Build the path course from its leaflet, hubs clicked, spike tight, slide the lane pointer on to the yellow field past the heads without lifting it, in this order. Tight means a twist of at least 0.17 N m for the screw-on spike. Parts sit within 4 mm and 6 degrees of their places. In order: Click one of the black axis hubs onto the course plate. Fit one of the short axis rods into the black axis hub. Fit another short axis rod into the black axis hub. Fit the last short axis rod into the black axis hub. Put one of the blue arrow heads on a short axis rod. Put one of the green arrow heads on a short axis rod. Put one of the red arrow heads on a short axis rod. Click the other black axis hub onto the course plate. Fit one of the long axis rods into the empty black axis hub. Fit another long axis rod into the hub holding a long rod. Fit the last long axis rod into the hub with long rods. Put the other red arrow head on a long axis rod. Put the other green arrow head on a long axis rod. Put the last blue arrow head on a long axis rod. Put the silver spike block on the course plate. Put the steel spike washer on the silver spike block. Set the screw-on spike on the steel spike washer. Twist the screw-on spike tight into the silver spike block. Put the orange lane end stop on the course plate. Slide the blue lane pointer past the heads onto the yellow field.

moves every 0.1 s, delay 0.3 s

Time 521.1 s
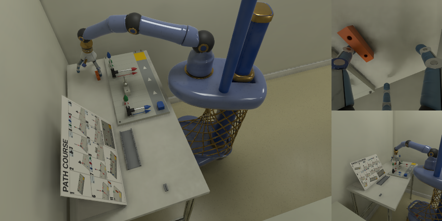C550 R382708516483598512420479557141t500422647i568539646m432539646e466620485

R501490501
R500487500
R500490500
hold
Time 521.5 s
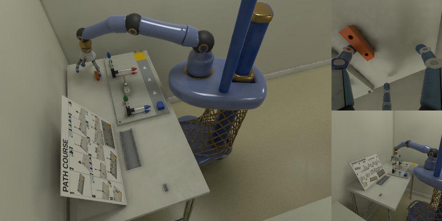C550 R382706516483598512420479557141t500422647i568539646m432539646e467619485

hold
hold
hold
hold
hold
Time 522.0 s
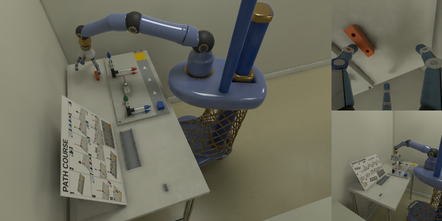C550 R382703516483598512420479557141t500422647i568539646m432539646e467618485

hold
R502499498500497499500t500506500i495497500m506497500
R505496494500492498500t500511500i490494500m510494500
R510491489500481494500t500511500i490494500m511494500
R513487484500470491500t500508500i490494500m510494500
R515487482500462490500t500505500i490494500m511494500
R514488481498459490500t500504500i490494500m511494500
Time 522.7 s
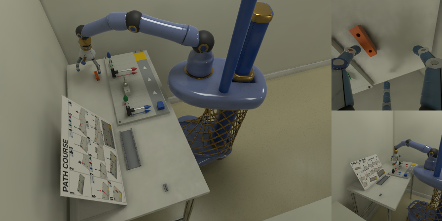C550 R384702513485598510413482546120t500432647i559534647m442534646e468615485

R513494483497459490500t500506500i490494500m511494500
R511500486497463491500t500507500i490494500m511494500
R507506491498476494500t500509500i490494500m510494500
R503509497498490497500t500509500i490494500m510494500
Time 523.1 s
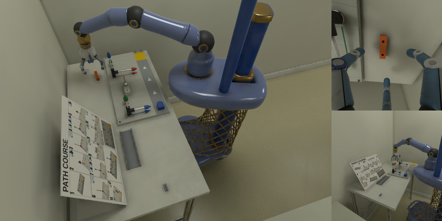C550 R390698506495600503401495491097t500438647i547527647m454527646e469612486

R501507500t500509500i490494500m510494500
R501504500t500508500i490494500m510494500
R500500500t500511500i494497500m504497500
R500500500t500512500i495498500m504497500
